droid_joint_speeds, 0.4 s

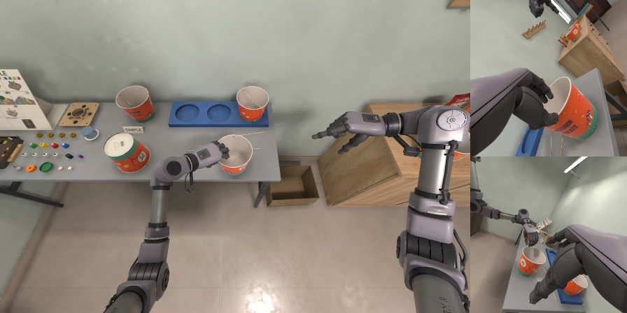R joints 35 40 93 104 -96 -43, 523 -294 1126, -1 48 -88, 28 84 46, 71, tips 15 -12 123, 26 105 125, 5 43 74, -11 40 67, -27 37 60. L joints 14 3 91 -128 66 109, 549 60 960, 39 -25 -89, -40 83 -40, 30, tips 15 -25 124, 23 -70 125, 5 -69 126, -13 -70 121, -33 -70 109. Torso joints 502. Base. Head 0 62. Camera 224 0 1596, 47 0 -88, 0 -100 0

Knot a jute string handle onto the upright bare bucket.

[0.00, 0.00, 0.00, 0.00, 0.00, 0.00, 0.26, 0.000, 0.000, 0.000, 0.000, 0.000, 0.000, 0.000, 0.000, 0.000, 0.000, 0.000, 0.000, 0.000, 0.000, 0.000, 0.14, 0.08, 0.01, 0.34, 0.27, -0.59, 0.69, 0.000, 0.000, 0.000, 0.000, 0.000, 0.000, 0.000, 0.000, 0.000, 0.000, 0.000, 0.000, 0.000, 0.000, 0.000, 0.000, 0.000, 0.000, 0.000, 0.00, 0.00]
